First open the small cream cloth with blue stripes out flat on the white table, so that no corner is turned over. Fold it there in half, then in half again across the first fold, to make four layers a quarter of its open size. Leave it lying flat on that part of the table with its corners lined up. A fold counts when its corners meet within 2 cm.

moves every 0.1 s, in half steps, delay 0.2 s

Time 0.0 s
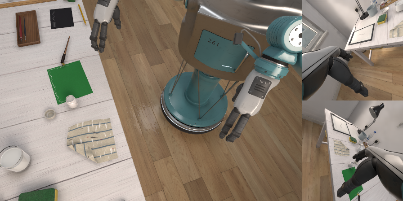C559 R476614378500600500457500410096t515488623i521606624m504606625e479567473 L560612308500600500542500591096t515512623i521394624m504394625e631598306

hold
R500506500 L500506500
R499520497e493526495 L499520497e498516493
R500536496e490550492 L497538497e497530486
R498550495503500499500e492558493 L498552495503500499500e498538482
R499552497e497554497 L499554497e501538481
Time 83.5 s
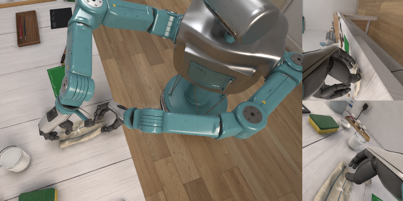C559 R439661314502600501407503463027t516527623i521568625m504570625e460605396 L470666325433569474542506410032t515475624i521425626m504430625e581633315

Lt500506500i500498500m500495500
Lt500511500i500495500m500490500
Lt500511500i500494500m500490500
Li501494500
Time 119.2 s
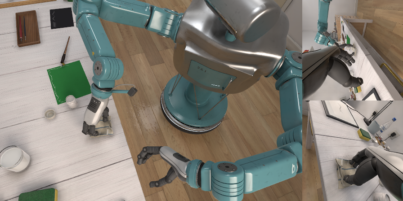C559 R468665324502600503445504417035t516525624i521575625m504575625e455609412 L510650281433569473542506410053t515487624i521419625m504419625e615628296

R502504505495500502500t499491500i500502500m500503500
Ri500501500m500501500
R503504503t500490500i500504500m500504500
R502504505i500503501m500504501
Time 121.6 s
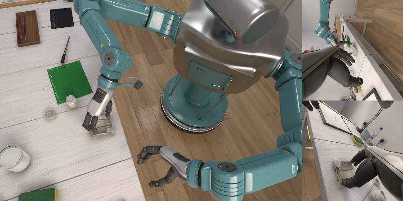C559 R469660326493599489446487417056t515511625i521582625m504583625e454611418 L510650281433569473542506410053t515487624i521419625m504419625e615628295

R500486500503500497500
R499494497503500499500
R501498498
hold
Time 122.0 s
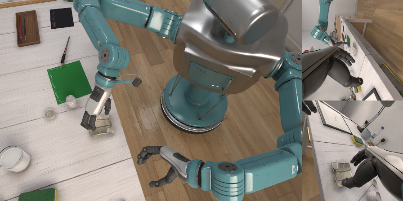C559 R469657325495600493445491417056t515511625i521582625m504583625e455609417 L510650281433569473542506410053t515487624i521419625m504419625e615628295

hold
R499498502498498499500
R500498506495496502500
R500496511490494505500
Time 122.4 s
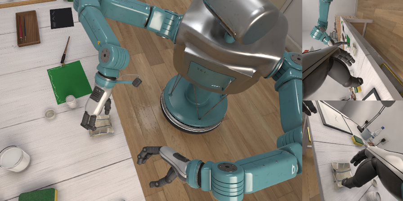C559 R469656325495600492446491417056t515511625i521582625m504583625e455609417 L510650281433569473542506410053t515487624i521419625m504419625e615628295

R501496515487492506500
R499496519483488506500
R501498522480486508500
R500498523478484509500
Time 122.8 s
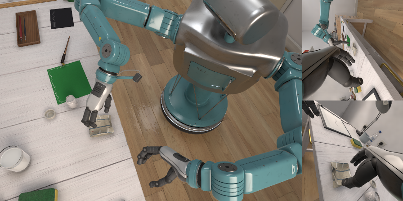C559 R469655328492598482452481415056t515511625i521582625m504583625e454613425 L510650281433569473542506410053t515487624i521419625m504419625e615628295

R500498523475484510500
R499500525475484510500
R499504525477484511500
R500506523477484511500
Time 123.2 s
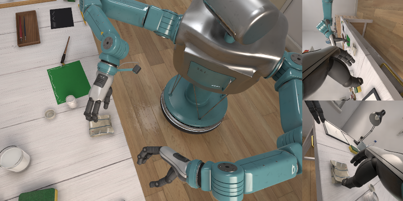C559 R469655332488593464464462415056t515511625i521582625m504583625e454625438 L510650281433569473542506410053t515487624i521419625m504419625e615628295

R501506522478484509500
R499506519480486508500
R500506517485490505500e521534542
R500504513490492505500e517520530
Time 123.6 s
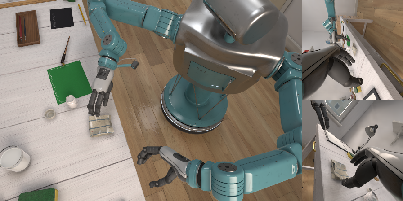C559 R469656336486585450475448418056t515511625i521582625m504583625e457634448 L510650281433569473542506410053t515487624i521419625m504419625e615628295

R499502508492494504500
hold
R500502500
hold
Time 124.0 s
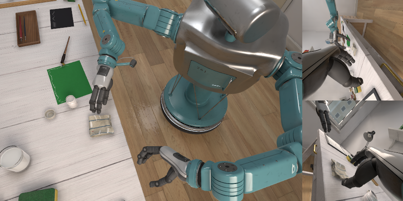C559 R469656338486581443481441421056t515511625i521582625m504583625e461640455 L510650281433569473542506410053t515487624i521419625m504419625e615628296

hold
R498498495503502499500
R496496488505504498500
R493494478508506496500
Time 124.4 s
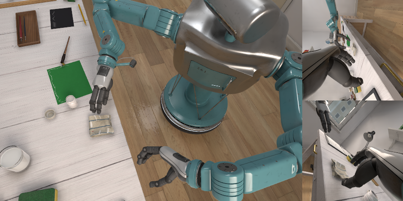C559 R469656338487581443481442421056t515511625i521582625m504583625e460640454 L510650281433569473542506410053t515487624i521419625m504419625e615628296

R491492471510508495500
R488492464513510494500
R484492456515512495500
R482494451517514494500
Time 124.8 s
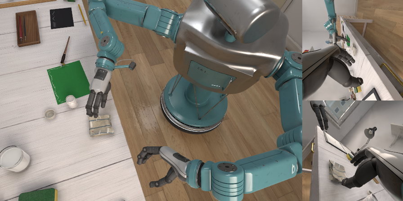C559 R467655332487586450474449418056t515511625i521582625m504583625e456632445 L510650281433569473542506410053t515487624i521419625m504419625e615628296

R481496448520514492500e488440423
R481500448520514492500
R481506448519514494500
R482506451517514494500
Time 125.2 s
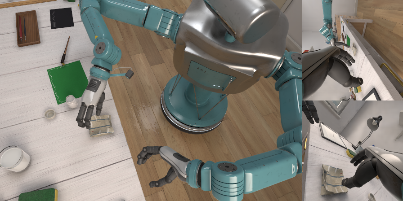C559 R462654322487593464464462415056t515511625i521582625m504583625e453619429 L510650281433569473542506410053t515487624i521419625m504419625e615628295

R483508453517514494500
R486508458515512495500
R489508466511508498500
R492508476507506498500
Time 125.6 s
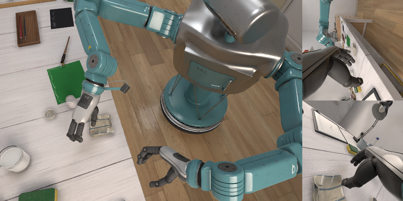C559 R459656312489597478454475415056t515511625i521582625m504583625e455610414 L510650281433569473542506410053t515487624i521419625m504419625e615628295

R493506485505504498500
R496508492
R499514497
R500516500
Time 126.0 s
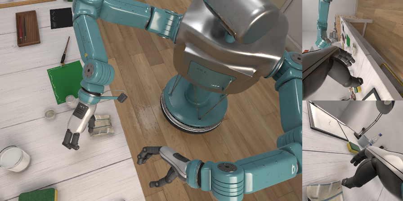C559 R457658309490598482451480415056t515511625i521582625m504583625e456608409 L510650281433569473542506410053t515487624i521419625m504419625e615628295

R500512500
R500508500
R501506503
hold
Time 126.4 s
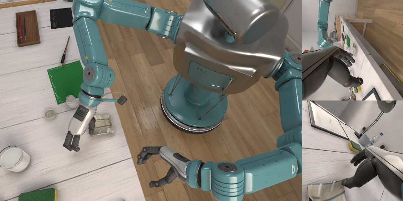C559 R457661309490598482451480415056t515511625i521582625m504583625e456609409 L510650281433569473542506410053t515487624i521419625m504419625e615628295

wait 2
R501502498
R501506498
R503504499
R506502500
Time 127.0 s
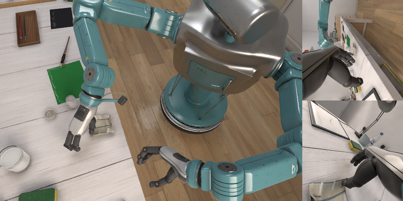C559 R458661309490598482451480415056t515511625i521582625m504583625e456609409 L510650281433569473542506410053t515487624i521419625m504419625e615628295

R510500502
R510500502
R510500502
R510500502
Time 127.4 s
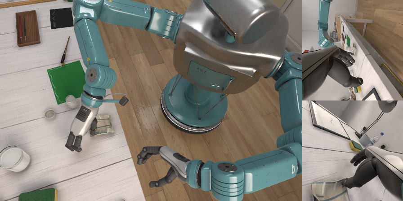C559 R459662309490598482451479415056t515511625i521582625m504583625e456609408 L510650281433569473542506410053t515487624i521419625m504419625e615628295

hold
hold
hold
R499502502
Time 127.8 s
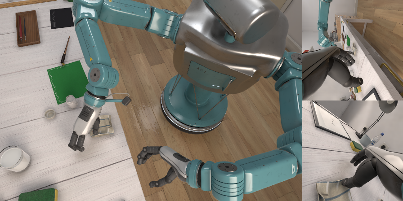C559 R461662309490598482451480415056t515511625i521582625m504583625e456609408 L510650281433569473542506410053t515487624i521419625m504419625e615628295

R499504502
R501504503
R504504501
R506502502
R506502502
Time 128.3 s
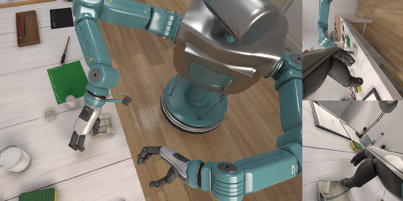C559 R461662310490598482451479415056t515511625i521582625m504583625e456609408 L510650281433569473542506410053t515487624i521419625m504419625e615628295

R508500503e497506501
R507500505
R505500504
hold
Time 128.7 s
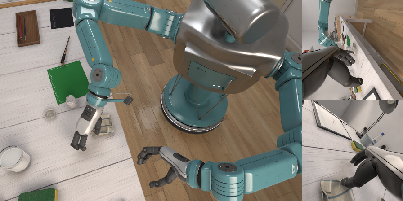C559 R462663310490598482451479415056t515511625i521582625m504583625e455610409 L510650281433569473542506410053t515487624i521419625m504419625e615628296

hold
hold
R498504499505500498500
R499508497510500495500
R499508497511500493500
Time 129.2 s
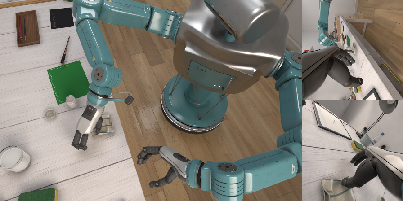C559 R463663311490598483451480415056t515511625i521582625m504583625e456609408 L510650281433569473542506410053t515487624i521419625m504419625e615628296

R500506500508500495500t500500499
R503504503
R505504504
R505502504t500498500
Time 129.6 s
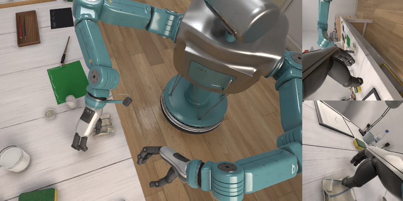C559 R463664311494599489450488414055t515513624i521582625m504583625e456608406 L510650281433569473542506410053t515487624i521419625m504419625e615628296

R507500505
hold
Rt500498500
Rt500498500
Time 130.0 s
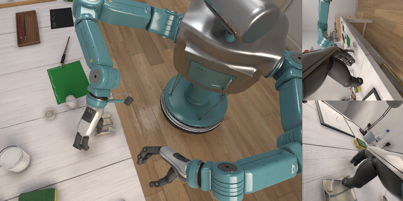C559 R464664312494599490450488414055t515512624i521582625m504583625e456608407 L510650281433569473542506410053t515487624i521419625m504419625e615628296

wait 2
R498502499
R496502499t501498501
R493502495
R490502492
R489502490
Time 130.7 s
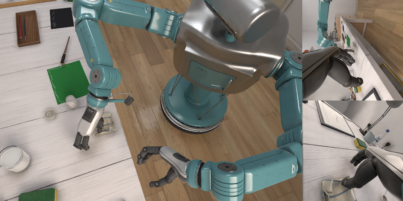C559 R463664311494599489450488414057t516510624i521582625m504583625e456608407 L510650281433569473542506410053t515487624i521419625m504419625e615628296

R487504489500500500500t499501500
R488504491t499502500
R488504493t499503500
R489504494
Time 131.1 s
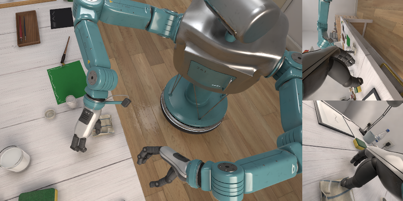C559 R461664309494599490450488414059t516509625i521582625m504583625e457608405 L510650281433569473542506410053t515487624i521419625m504419625e615628296

Rt499503499
R497504497
Rt499503499
hold
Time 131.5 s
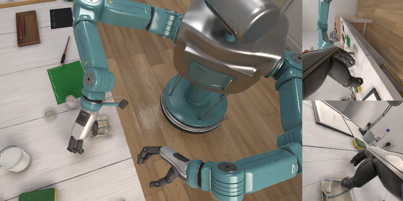C559 R460664308494599490450488414056t515511624i521582625m504583625e457608405 L510650281433569473542506410053t515487624i521419625m504419625e615628296

R500502500
hold
R500498500t500500501
R500494500
R500486500
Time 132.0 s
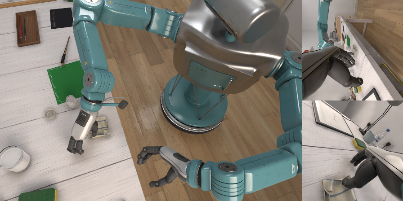C559 R460664308494599490450488414055t515512624i521582625m504583625e457608405 L510650281433569473542506410053t515487624i521419625m504419625e615628296

R500478500t500499500
R500478500
R500484500t501498500i500501501
R499482502
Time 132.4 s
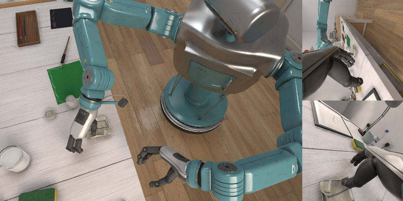C559 R460660308494599489450488414055t514512625i521582625m504583625e457607405 L510650281433569473542506410053t515487624i521419625m504419625e615628296

R500476504i500501500m500501500
R501468509t500499500 L497500503
R503464516497500501500t500498500i500502500m500502500 L493502506499500502500
R505462525 L487504512
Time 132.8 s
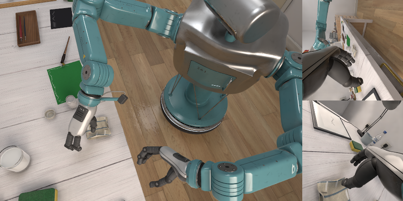C559 R460655309494599489450488414057t515511625i521583625m504583625e457605407 L510650282433569473542506410053t515487624i521419625m504419625e614628296

R508462535 L481504516499498504500
R512462547499500502500t500498500i500501500m500502500e495504543 L475506523500498504500
R516464559t500498500i500502500m500502500 L471506528500496506500
R519468571t500498500m500502500 L465508530500496506500e488500504
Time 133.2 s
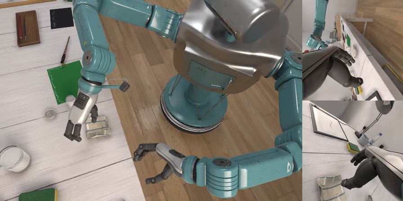C559 R461647317493599488450486415061t515509625i521585626m504585625e457604414 L506651285432567472543507410053t515487624i521419625m504419625e613629296

R521470580498500499500t500498500i500502500m500502500 L462504535499498508500
R523476587497500501500t500498500 L458506540497498508500
R524484592t500498500i500502500m500502500 L454512538499496508500
R524486596 L453512540499494508500
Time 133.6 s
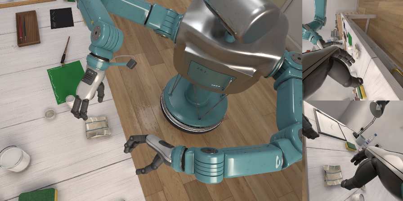C559 R465641331492599486450484415065t515507625i521587626m504587625e456607425 L499651291429564471544508411053t515487624i521419625m504419625e611629297

R524488596500500500500t500498500m500502500 L454510545499496508500
R521494589m500501500 L454508545499496508500e469496514
R518500579 L455508541499496508500e468492516
R514500561 L456508539497496508500e468496516
